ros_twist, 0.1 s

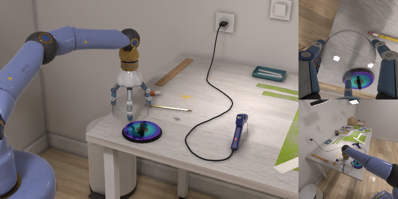R 551 388 788, 1 1 -100, 66 -75 0, 126, tips 0 -72 148, 61 35 148, -61 36 148. Camera 118 -1111 1614, 28 84 -46, 95 -32 0

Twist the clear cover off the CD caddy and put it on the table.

twist: {linear: {x: 0.000, y: 0.000, z: 0.000}, angular: {x: 0.00, y: 0.00, z: 0.00}}
gripper: {position: 0.126}
thumb: {thumb_x: 0.000, thumb_y: -0.022, thumb_z: -0.001}
index: {index_x: 0.012, index_y: 0.001, index_z: -0.010}
middle: {middle_x: -0.011, middle_y: 0.001, middle_z: -0.010}
